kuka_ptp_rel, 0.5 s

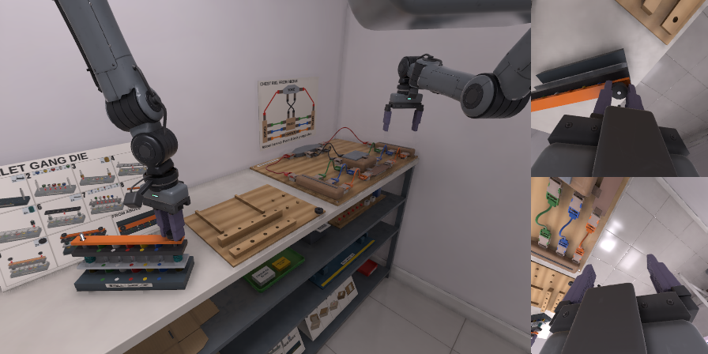R joints 29 -3 -4 74 -4 -104 9, 590 -188 258, 0 0 -100, 0 -100 0, 94. L joints -15 96 -69 114 -5 -19 72, 75 501 135, 0 0 -100, -37 -93 0, 27. Torso joints 788. Base. Camera -407 239 490, 91 8 -40, 8 -100 -2

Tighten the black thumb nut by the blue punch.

L: PTP_REL {A1 -0.54, A2 0.04, A3 0.47, A4 -0.03, A5 0.11, A6 0.08, A7 -13.20}
L: GRIP(22.1)
